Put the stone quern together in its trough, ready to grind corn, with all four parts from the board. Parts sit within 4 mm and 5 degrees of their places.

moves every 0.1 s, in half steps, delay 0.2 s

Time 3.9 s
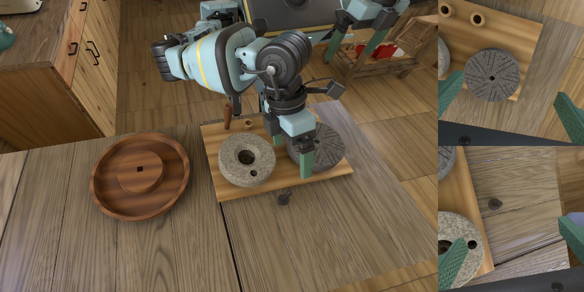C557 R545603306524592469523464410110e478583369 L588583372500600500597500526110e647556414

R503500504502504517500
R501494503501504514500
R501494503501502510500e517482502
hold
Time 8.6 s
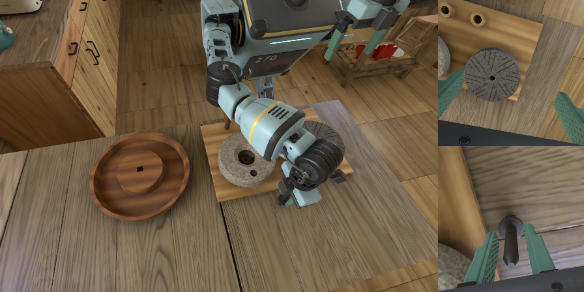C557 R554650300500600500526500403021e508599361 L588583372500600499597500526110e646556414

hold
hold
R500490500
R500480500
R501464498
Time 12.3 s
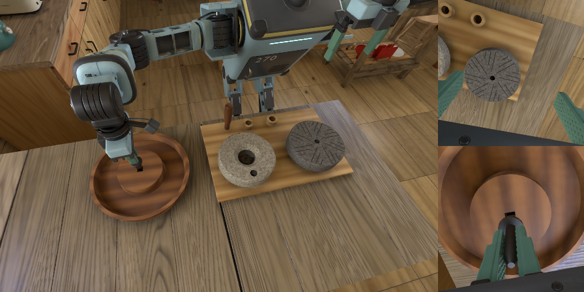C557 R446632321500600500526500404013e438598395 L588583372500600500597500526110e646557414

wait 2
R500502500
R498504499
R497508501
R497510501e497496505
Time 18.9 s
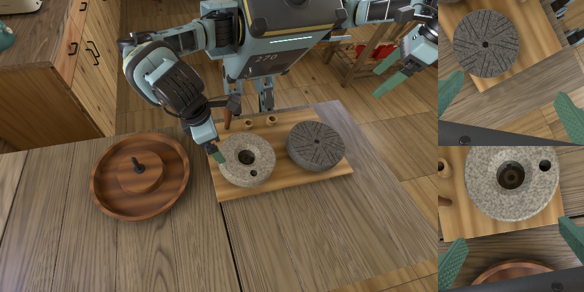C557 R507620328534593510526500403110e448594384 L608595357473596502542510590110e666567415

R573502512503500490500 L508532486504470509500e523514508
R575502513503500490500 L506532489504470509500
R576502512501500489500 L505530491504470509500
R574510511503500490500 L505540491507470508500
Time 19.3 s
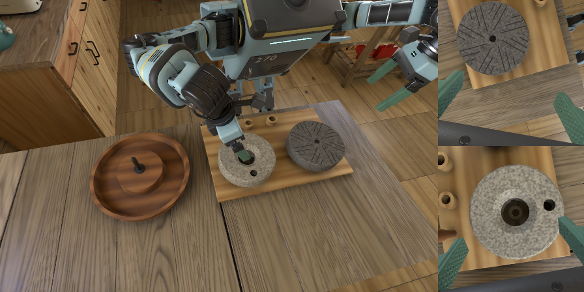C557 R525621332542590512526500404110e452592381 L610603354465594498517508598110e671570417

R572506510504500489500 L505536491504470509500
R570506513502500488500 L504540493504468509500
R569512515500500491500 L501540494506470510500
R568518514501500494500 L500540496506470510500
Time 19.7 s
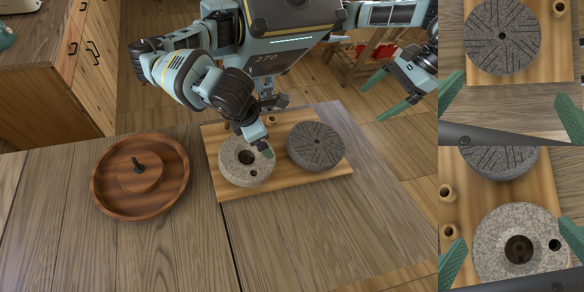C557 R539622334548587513526500404110e457594377 L611610353461592494497505600110e676575418

R566530513501500494500 L498544495504472509500e521514511
R562538511502500492500 L497552496502476513500
R556542510 L493564496500486516500
R552542510503500495500 L491574495498494517500
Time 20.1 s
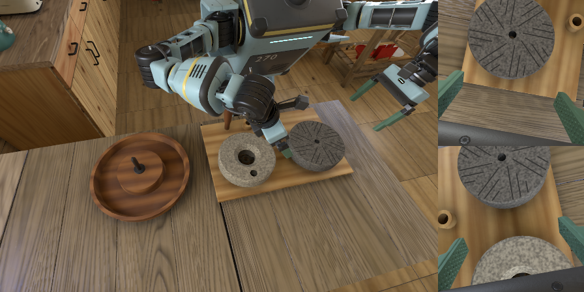C557 R553628337552584514526500404110e463596373 L611620352455589488476501597110e681579420

R543534510 L489568496497498514500
R532526508500500496500 L489554499497500510500
R521516507 L491536500496502507500e506518501
R515512506e506500497 L494526499497500505500
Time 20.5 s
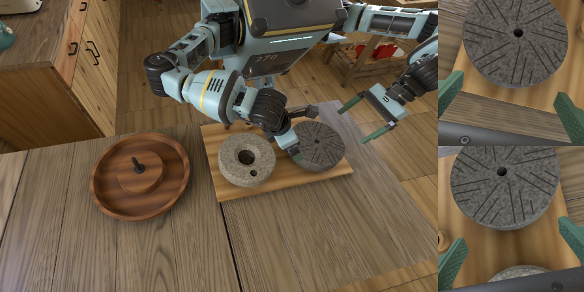C557 R563635339555582515526500404110e467600370 L609634351447583486474500596110e685589421

R510504503 L498512499
R504498500
hold
hold
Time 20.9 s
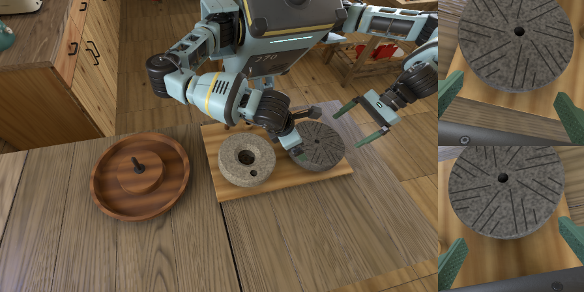C557 R565637339555582515526500404110e468600370 L608637351445582484474501596110e686590421

hold
hold
R500504500 L500504500
R501508498 L499508497
R501514498 L499516497
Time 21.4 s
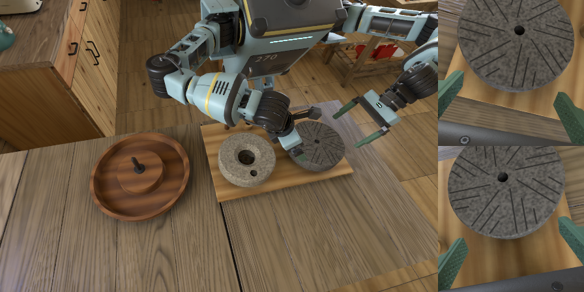C557 R565637339555582515526500404110e468600370 L608637351445582484474501596110e686590421

R501520498501502498500 L496520498
R501524498 L496524498
R500526500 L496524498500502500500
R502526501 L498526499
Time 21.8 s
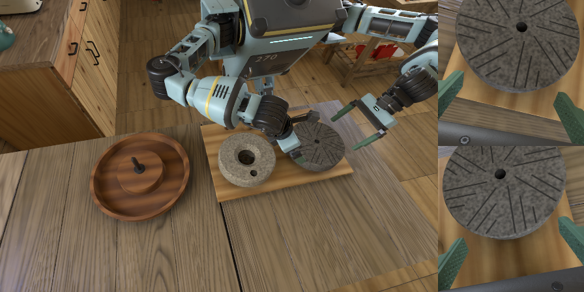C557 R565641339556582515526500403110e468602369 L608641350445582485474500596110e685592420

R502526501 L496524498500500500500
R504524500 L494522499
R506520501 L492520498
R508512502 L492514498
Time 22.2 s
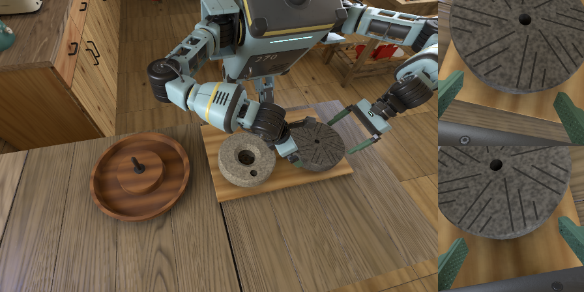C557 R566647339556582515526500403110e468604369 L606647350445582485474500597110e685594419

R508506502 L493506496
R506502501 L496502498
hold
hold
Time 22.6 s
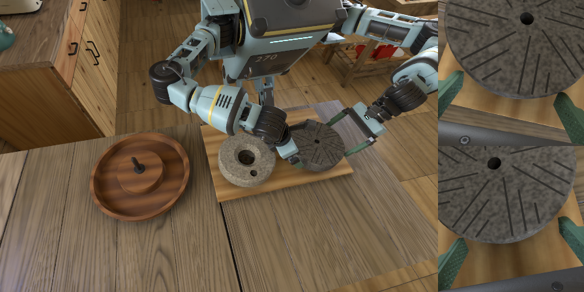C557 R567648339556581515526500403110e469605369 L605648350445582485474500597110e684595418

hold
R502498501 L497500501
R508498502 L492500498
R512500502 L487500495
R514500503 L486500497
R519500503 L481500497
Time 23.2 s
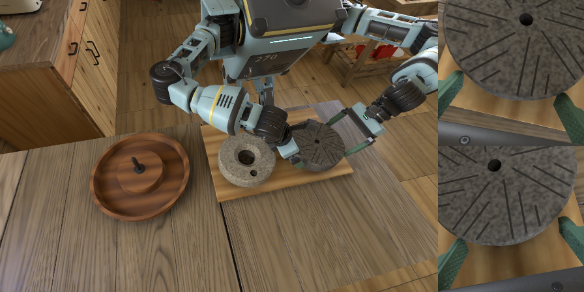C557 R568648340556582515526500403110e470605368 L605648349445582485474500597110e683595417

R519500503 L478500495
R521500503 L476500494
R523500504 L473500495
hold
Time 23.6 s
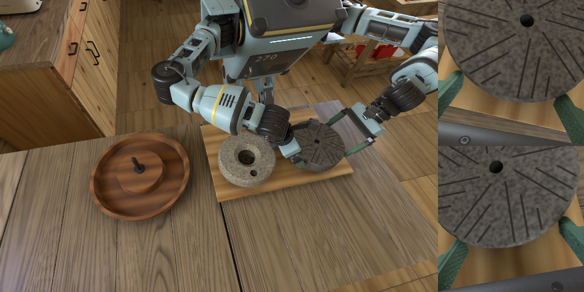C557 R568648340554583515526501404110e470605368 L605648349447583485474500597110e683594417

R525500504
hold
hold
L472500494
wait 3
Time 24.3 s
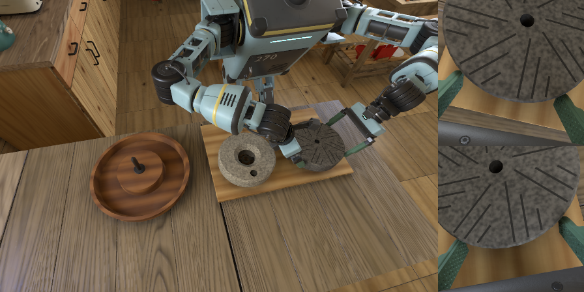C557 R568648340553583515526501404110e471605368 L605648349447584486474500597110e682594416

L472498494
R527498505 L472496494
R527494505 L470494493
R527492505 L470492493
R527488505 L470488493
R528486506 L469484494
R527482508 L470482497
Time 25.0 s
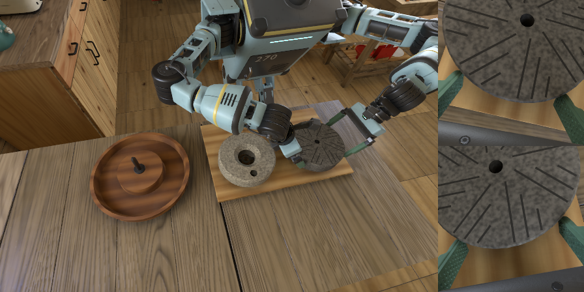C557 R568648339553584515526501404110e471604368 L605648349448584486474500597110e682594416

R526480510 L470478497
R528478511 L470476497
R528476511 L469476499
R528476511 L469476499
